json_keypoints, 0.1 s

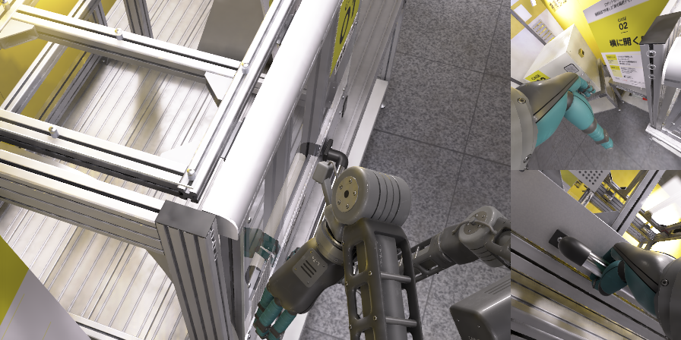R 565 -388 874, 75 -1 -66, 66 0 75, 0, tips 13 45 121, 21 54 124, 3 58 125, -13 57 122. L 457 -22 1576, 1 -5 -100, -51 -86 3, 96, tips 15 12 123, 21 -106 124, 4 -106 125, -13 -107 122. Camera 355 348 2478, 21 -51 -83, -94 -35 -2
{"right": {"points": [475.2, -386.9, 953.2, 558.7, -387.6, 866.4, 571.9, -387.6, 881.5], "thumb": [12.8, 44.7, 120.7], "index": [21.1, 54.5, 124.1], "middle": [3.0, 57.6, 124.6], "ring": [-13.1, 56.8, 122.1]}, "left": {"points": [455.9, -15.9, 1696.1, 427.7, -71.3, 1578.3, 487.3, 28.1, 1574.3], "thumb": [15.0, 12.0, 123.1], "index": [21.1, -105.6, 124.2], "middle": [4.0, -106.2, 125.3], "ring": [-12.6, -106.9, 121.5]}}

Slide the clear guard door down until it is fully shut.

{"right": {"points": [463.4, -387.2, 959.1, 536.8, -387.6, 860.8, 570.5, -387.7, 899.2], "thumb": [15.8, 18.7, 124.7], "index": [21.1, 72.5, 125.1], "middle": [4.0, 71.6, 125.7], "ring": [-12.1, 71.8, 121.1]}}
